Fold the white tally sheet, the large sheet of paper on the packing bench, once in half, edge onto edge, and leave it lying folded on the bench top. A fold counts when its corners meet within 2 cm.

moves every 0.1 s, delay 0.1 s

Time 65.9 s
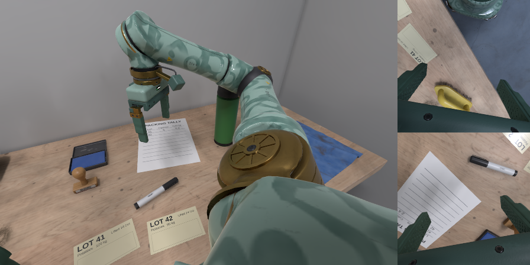C536 R470568349500600499470499405110e535542362 L443558253500600500469500405110e421498184

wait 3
Re502496499 Le500499500
Re503494499 Le500498500
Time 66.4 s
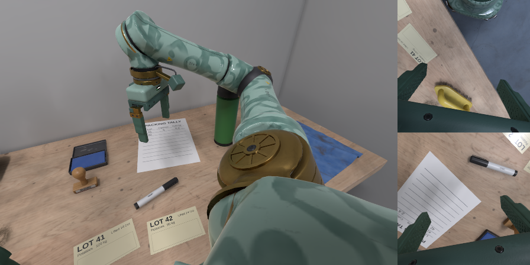C536 R470568349500600499470499405110e535542362 L443558253500600500469500405110e421498184

R501500500e503493499 Le499497501
Re504492499 Le499496501
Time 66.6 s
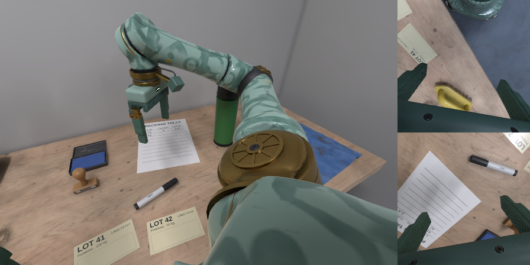C536 R469569349500600499470499405110e535541362 L443560253500600500470500405110e421498184

Re504490499 Le500495501
Re504489499 L501501499e500495501
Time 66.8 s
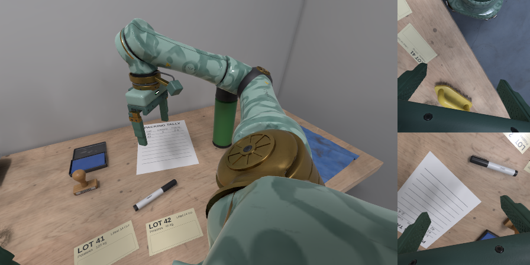C536 R468571350500600499470499405110e535542362 L442562253500600500470500405110e419500185

Re504488499 Le500495501
Re505486498 L500500500e500494501
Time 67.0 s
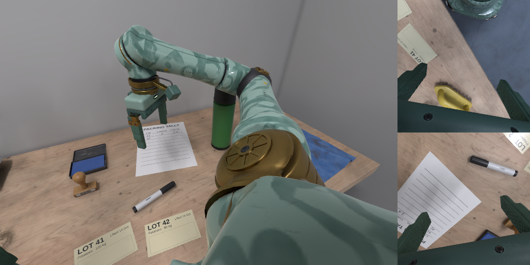C536 R467574350500600499470499405110e535543362 L441565254500600500470500405110e418501185

Re505485498 Le500494501
Re504485498 Le500493501
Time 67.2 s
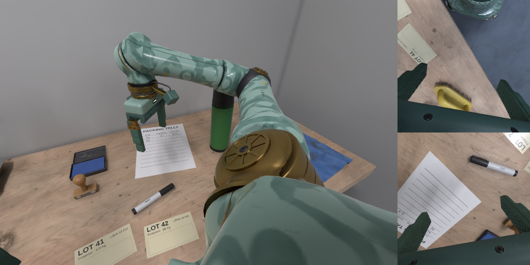C536 R465577351500600499470499405110e534543362 L439568254500600500469500405110e417503186

Re504485498 Le500493501
Re504484498 Le500492501
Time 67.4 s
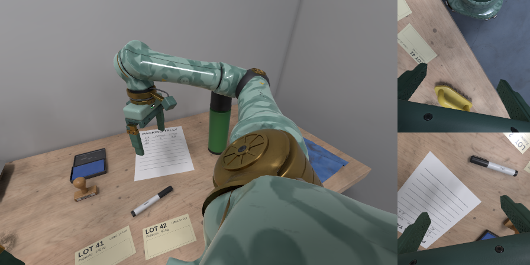C536 R464581351500600499470499405110e534544362 L438572255500600500469500405110e415506187

Re504484498 Le500492501
R501500500e503484498 Le500492501
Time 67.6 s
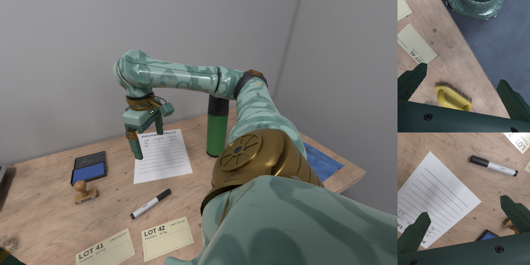C536 R462586352500600499469499405110e533545362 L436577255500600500469500405110e414509188

Re503484498 Le501492501
Re502485499 Le500493501
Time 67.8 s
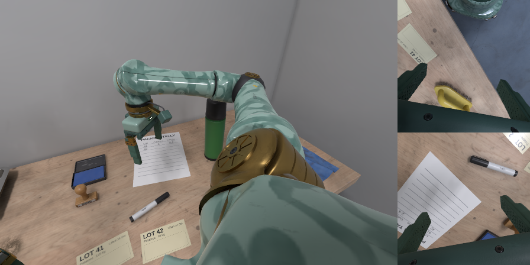C536 R460591352500600499470499405110e531547363 L434582256500600500469500405110e412512189

Re502486499 Le500493501
Re501486498 Le501492501
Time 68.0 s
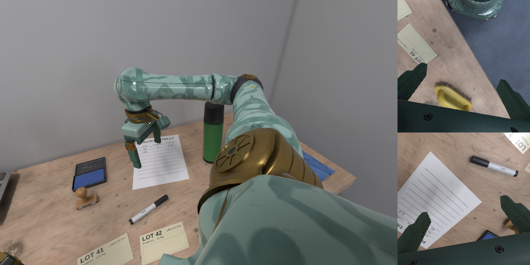C536 R459596353500600499469499405110e531547363 L432587256500600500470500405110e410515190

Re501486498 Le501492501
Re501486498 Le501492501
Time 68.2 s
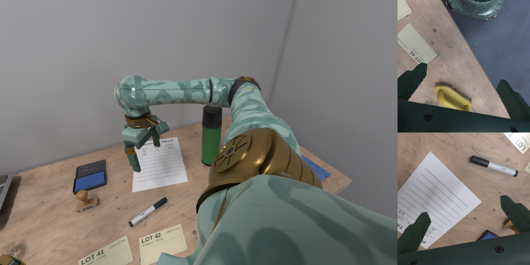C536 R457600353500600499469499405110e529549363 L431591257500600500469500405110e409518190

Re501486498 Le501493501
Re501486498 L500499500e501493501
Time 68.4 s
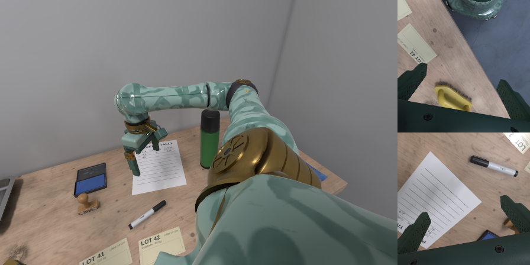C536 R456605354500600499469499405110e528551363 L429596257500600500469500405110e408521191

R501499500e500487498 L500499500e502492501
Re500489498 Le502493501
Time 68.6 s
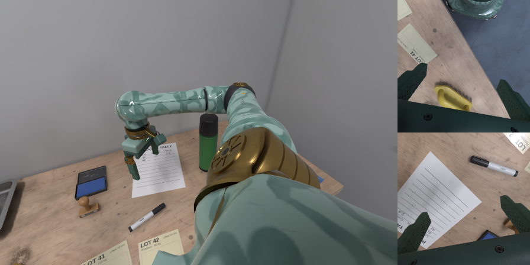C536 R454610354500600499469499405110e527553363 L428601258500600500470500405110e407525192

R501499500501499500500e500489498 Le501494501
Re500489498 Le501493501
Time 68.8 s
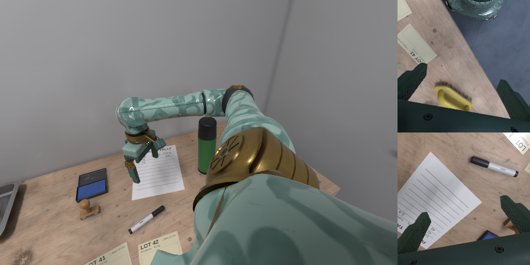C536 R453614354500600499469499405110e526555363 L427605258500600500469500405110e406527193

Re500490498 L500499500e502494501
Re500490498 Le501494501
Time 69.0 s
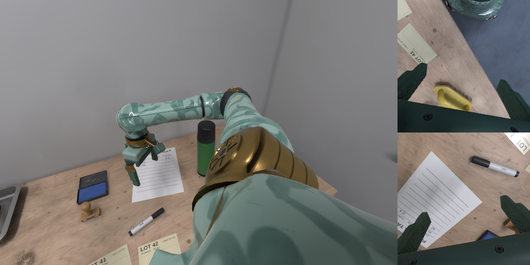C536 R452619355500600499470499405110e525557363 L426610258500600500469500405110e406530194

Re500490498 Le502494501
Re500491498 L500499500e501495501
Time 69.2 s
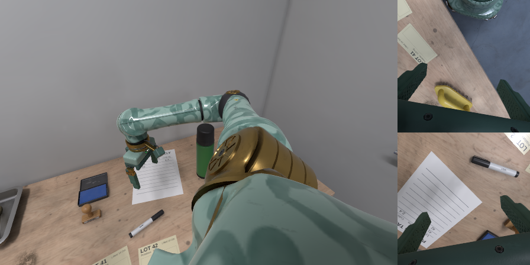C536 R452622355500600499470499405110e524559363 L426613258500600500470500405110e405533194

Re500493498 Le501496500
Re500494498 Le501496500
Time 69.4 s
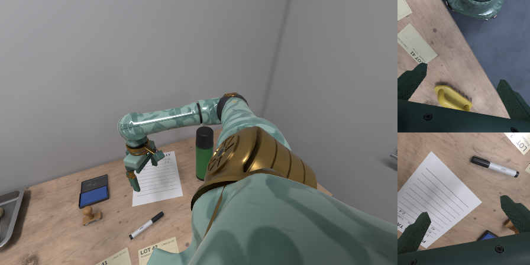C536 R451626355500600499470499405110e523560362 L425617259500600500469500405110e405535195

hold
Re500496499 Le501497500
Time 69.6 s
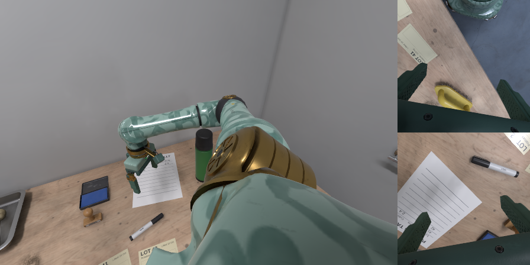C536 R450629355500600499470499405110e522562362 L424620259500600500469500405110e405537195

L500498500
hold
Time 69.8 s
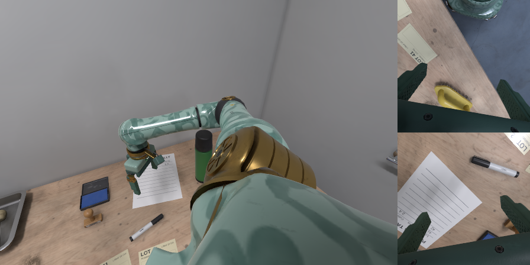C536 R450630355500600499470499405110e522563362 L424621259500600500469500405110e405538195

R501499499 L501499499
hold
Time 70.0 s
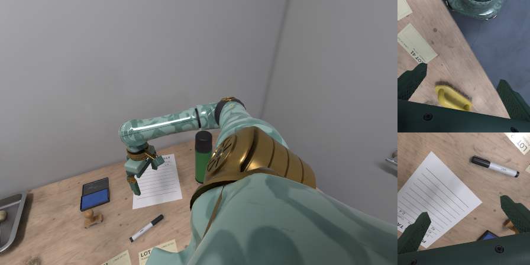C536 R450631356500600499470499405110e522563362 L424622259500600500469500405110e405539195

hold
hold
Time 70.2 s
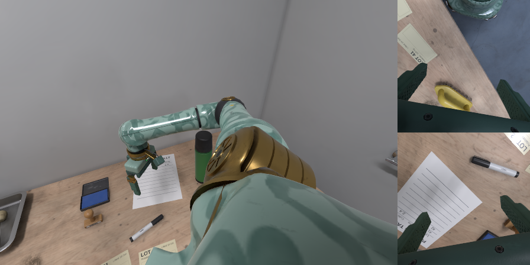C536 R450631355500600499470499405110e522563362 L424621259500600500469500405110e405538195

R500499509500496500500
R500500520500492500500
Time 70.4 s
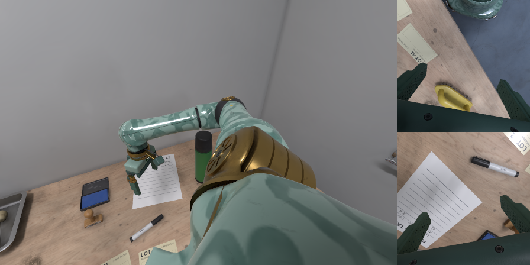C536 R450631356500600499471499404110e522563362 L424621259500600500469500405110e405538195

R501501531500488500500
R501501539500484500500
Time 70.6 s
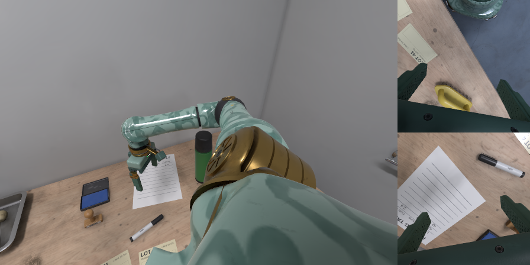C536 R450631361500600499478499402110e522562362 L424621259500600500469500405110e405538195

R501501542500482499500
R500501542501482499500
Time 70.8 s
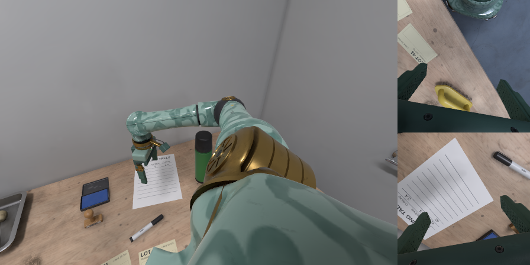C536 R450631371500600499491499400110e522562362 L424621259500600500469500405110e405538195

R500501543501482500500
R501501542501483500500
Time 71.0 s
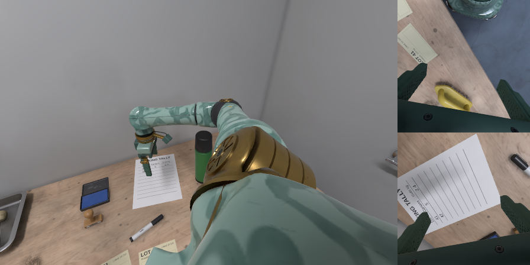C536 R450632380500600499505499400110e520564362 L424621259500600500469500405110e405538195

R501501534501486500500
R500500523501490500500
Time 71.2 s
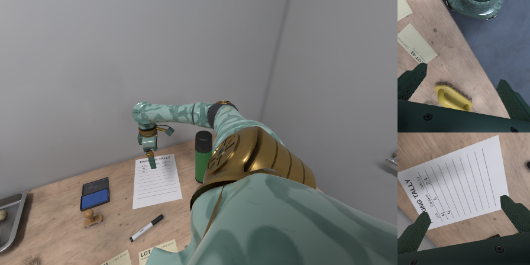C536 R450632389500600499517499401110e517566361 L424621259500600500469500405110e405538195

R500499512501495500500
hold
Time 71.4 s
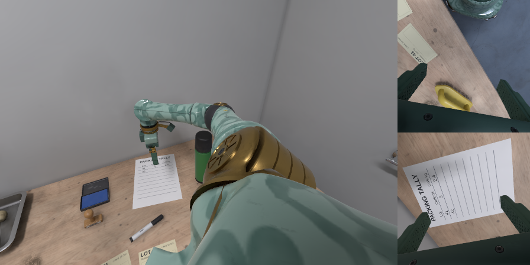C536 R450632393500600499524499403110e515567361 L424621259500600500469500405110e405538195

hold
hold
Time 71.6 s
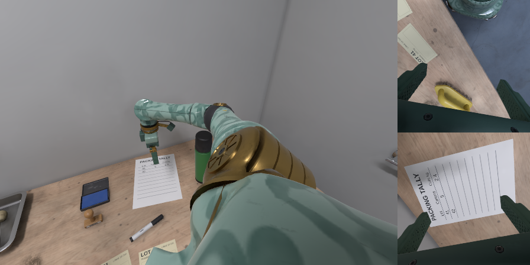C536 R450632393500600500524500403110e514567361 L424621259500600500469500405110e405538195

R498508500500500500496
R496518499500500500489
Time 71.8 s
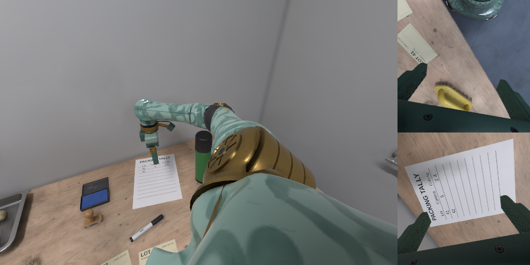C536 R450632393500600500524500403110e514567361 L424621259500600500469500405110e405538195

R494529498
R494536498500500500492
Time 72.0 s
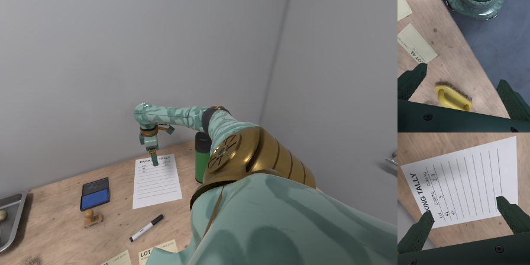C536 R448638393500600500524500403099e513569360 L424621259500600500469500405110e405538195

R494540498
R495540499501500500493
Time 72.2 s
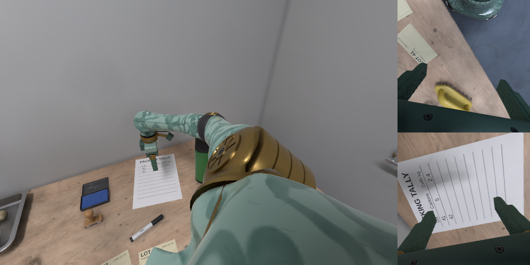C536 R447646393500600499524499403091e509573358 L424621259500600500469500405110e405538195

R496540499
R498539498500501500496
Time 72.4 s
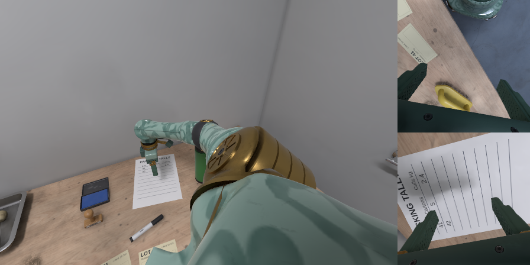C536 R446655393500600500524500403084e505578355 L424621259500600500469500405110e405538195

R499532498
R499523499
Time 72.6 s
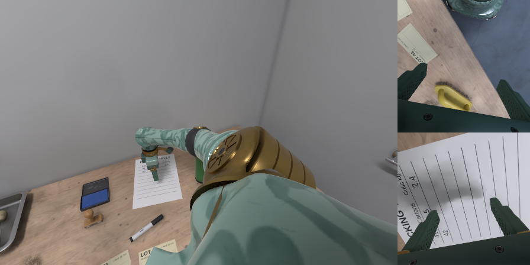C536 R445664392500600499523499403080e500582352 L424621259500600500469500405110e405538195

R500518500
R500515500
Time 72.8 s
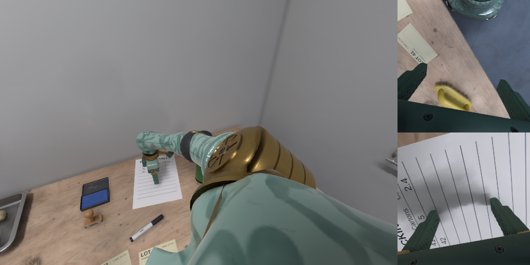C536 R445668392500600499523499403080e497584350 L424621259500600500469500405110e405538195

R500508500
R501505499
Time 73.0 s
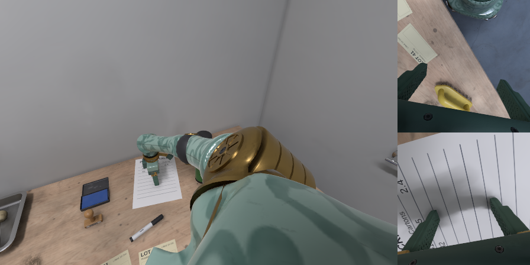C536 R445670393500600500523500403080e494585349 L424621259500600500469500405110e405538196

hold
hold
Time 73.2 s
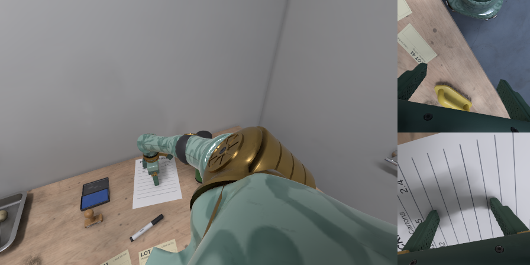C536 R445670393500600500523500403080e493585349 L424621259500600500469500405110e405538196

R501505499501500500493
hold
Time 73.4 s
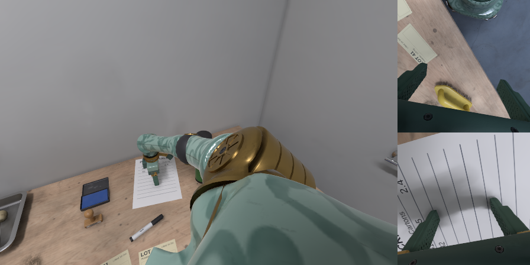C536 R445670393500600500523500403080e493585349 L424621259500600500469500405110e405538196

R501504500
hold
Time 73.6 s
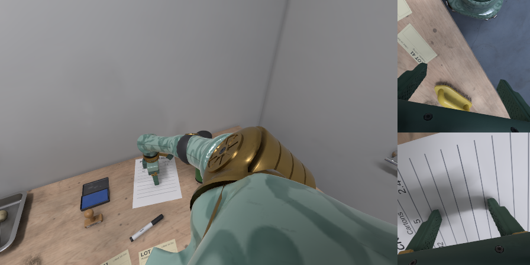C536 R445670393499600500523500403073e494585349 L424621259500600500469500405110e405538196

R501504500501500499490
hold
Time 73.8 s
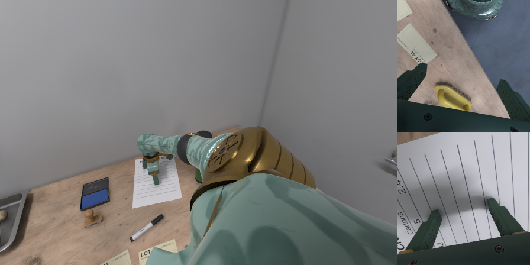C536 R445670393500600500523500403064e494585349 L424621259500600500469500405110e405538196

R501503501500500500490
R501503501500500500490
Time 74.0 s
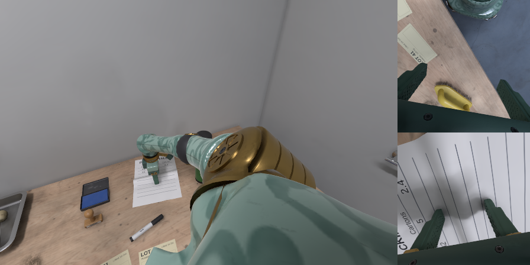C536 R445670393500600500523500403054e494585349 L424621259500600500469500405110e405538196

R501502500501500500490
R501503500501500500490
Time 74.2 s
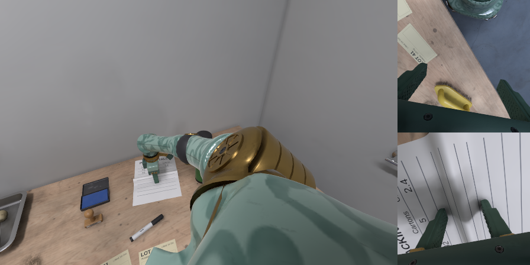C536 R445670393500600500523500403054e494585349 L424621259500600500469500405110e405538196

R501503500500500500490
R501503500500500499490
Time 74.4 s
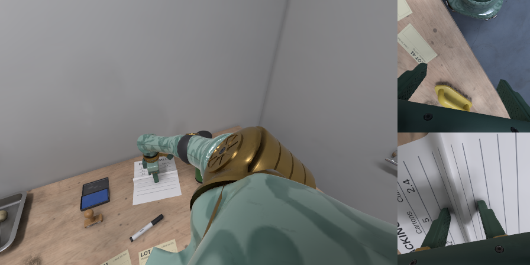C536 R445670393499600500523500403044e494585349 L424621259500600500469500405110e405538196

R501502500500500499490
R501503500500500500490
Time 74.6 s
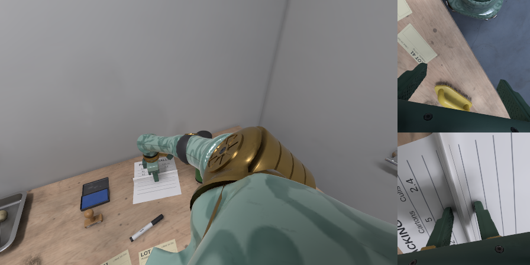C536 R445670393500600500523500403033e494585349 L424621259500600500469500405110e405538196

R501503500501500500490
R501503499501500500490
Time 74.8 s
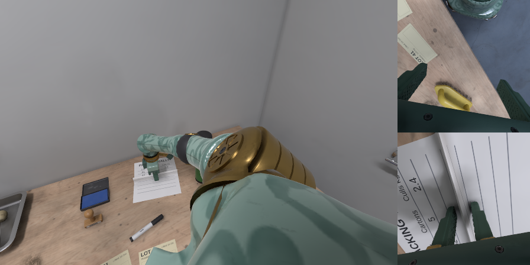C536 R445670393500600500523500403023e494585349 L424621259500600500469500405110e405538196

R501502500500500500490
R501502500500500499493
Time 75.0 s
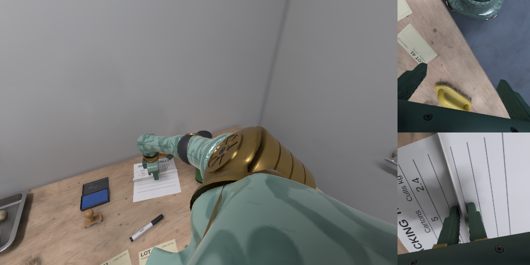C536 R445670393499600500524500403013e495585349 L424621259500600500469500405110e405538196

R500499501501500500494
R500490501503500501495
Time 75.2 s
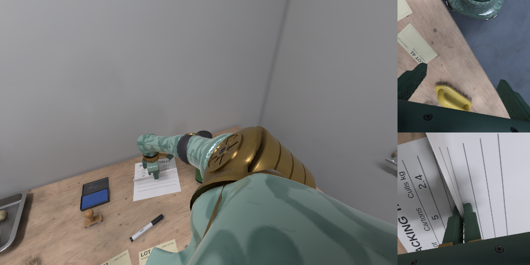C536 R445670393500600500524500403004e494585349 L424621259500600500469500405110e405538195

R500478503506501501500
R499467504511500502500
